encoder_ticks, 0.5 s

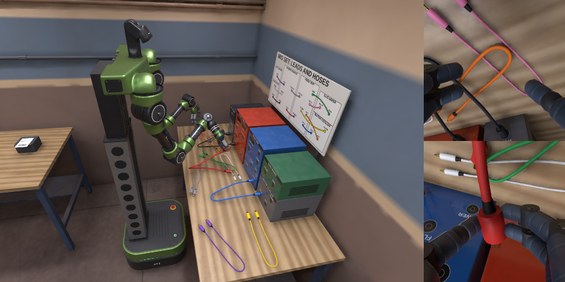R joints -45 17 94 -66 -111 -78, 536 11 162, 45 -18 -87, -20 93 -30, 19, tips 0 -20 144, 12 15 145, -12 16 146. L joints 38 -6 126 -5 -78 -155, 405 455 134, 18 -10 -98, 50 86 0, 60, tips 0 39 137, 12 -38 139, -12 -38 139. Torso joints 631. Base. Camera 158 -1172 1061, 19 80 -56, 98 -20 4
1538,2243,3123,1294,790,1161,19,0,-20,144,12,15,145,-12,16,146,2484,1979,3479,1989,1158,285,60,0,39,137,12,-38,139,-12,-38,139,631,0,0,2048

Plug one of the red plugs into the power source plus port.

1610,2405,2800,1535,792,1347,4,0,2,135,12,-8,134,-12,-3,137,2484,1979,3480,1990,1158,284,59,0,39,137,12,-38,139,-12,-37,138,631,0,0,2048
